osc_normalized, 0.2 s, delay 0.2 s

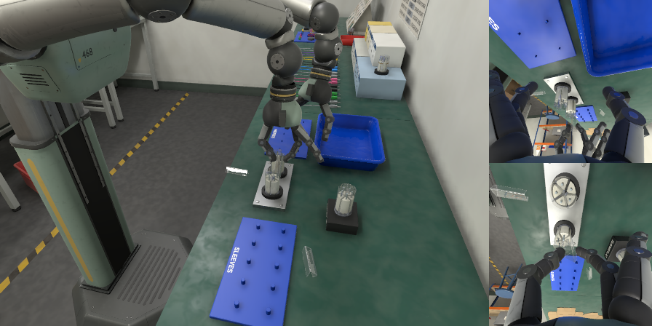R 580 -14 125, 2 -14 -99, 99 16 -1, 14, tips 0 -17 145, 23 94 136, 0 15 147, -23 96 135. L 630 165 106, -15 -34 -93, 92 -39 0, 105, tips 0 62 145, 23 -102 129, 0 -61 147, -23 -102 129. Base. Camera 664 -664 568, -21 79 -58, 97 24 -3

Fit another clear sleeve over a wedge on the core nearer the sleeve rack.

[-0.002, -0.002, -0.009, 0.000, 0.000, 0.000, 1.00, 0.000, 0.000, 0.000, 0.000, 0.000, 0.000, 0.000, 0.000, 0.000, 0.000, 0.000, 0.000, 0.000, 0.000, 0.000, 0.000, 0.000, 0.000, -0.68, 0.000, 0.000, 0.000, 0.000, 0.000, 0.000, 0.000, 0.000, 0.000, 0.000, 0.000, 0.000, 0.000, 0.000, 0.000]
